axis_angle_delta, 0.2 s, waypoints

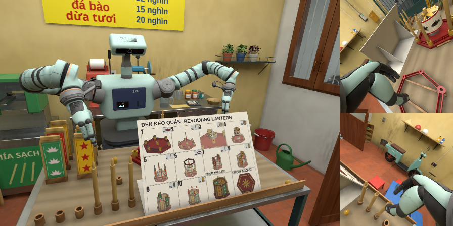R 645 -215 247, 0 27 -96, 100 -2 -1, 17, tips 13 19 104, 13 60 105, 5 36 62. L 420 411 186, 0 0 -100, -82 57 0, 40, tips 13 -13 104, 18 -66 105, 4 -66 105. Base. Camera 1193 -221 510, -87 37 -33, 39 92 3

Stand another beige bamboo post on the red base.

right position: 2.1 -1.1 -3.2; rotation: -0.33 -0.67 -0.67 0.7; thumb: 0.0 0.0 0.0; index: 0.0 -0.1 0.0; middle: 0.0 0.0 0.0
left position: 0.0 0.1 0.1; gripper: 4.0; thumb: 0.0 0.0 0.0; index: 0.0 0.0 0.0; middle: 0.0 -0.1 0.0
base: 0.0 0.0 0.0
